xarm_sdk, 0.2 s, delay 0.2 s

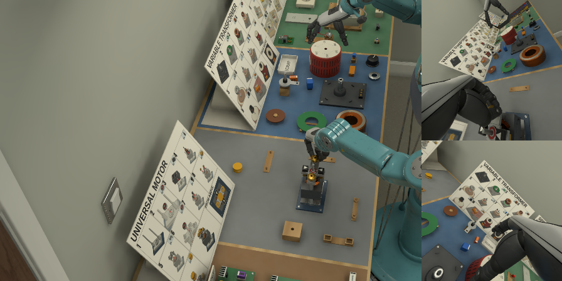R 418 -210 1049, 0 0 -100, 100 0 0, 96, tips 15 -12 123, 21 106 124, 4 106 125. L 384 248 981, 0 -1 -100, -64 77 0, 3, tips 20 -38 122, 22 -50 122, 7 -62 125. Base. Camera 262 1402 2280, 25 -65 -72, -96 -26 -10
right.set_servo_cartesian([417.5, -210.3, 1048.8, 179.9, 0.0, 90.0])
right.set_gripper_position(850)
right.move_thumb(15.1, -11.9, 123.1)
right.move_index(21.2, 105.6, 124.3)
right.move_middle(4.1, 106.2, 125.3)
left.set_servo_cartesian([383.7, 247.8, 981.5, -179.7, -0.5, -140.0])
left.set_gripper_position(26)
left.move_thumb(19.8, -38.3, 122.1)
left.move_index(22.1, -50.4, 122.0)
left.move_middle(6.8, -62.2, 124.6)
base.move(0.0, 0.0, 0.0)

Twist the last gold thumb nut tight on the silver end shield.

right.set_servo_cartesian([418.8, -209.4, 1048.4, 180.0, 0.0, 90.0])
left.set_servo_cartesian([391.0, 253.3, 982.5, -179.7, 0.0, -144.5])
left.set_gripper_position(1)
left.move_thumb(20.1, -65.3, 109.4)
left.move_index(20.3, -39.9, 118.5)
left.move_middle(5.4, -43.2, 116.9)
base.move(0.2, 0.1, 0.0)
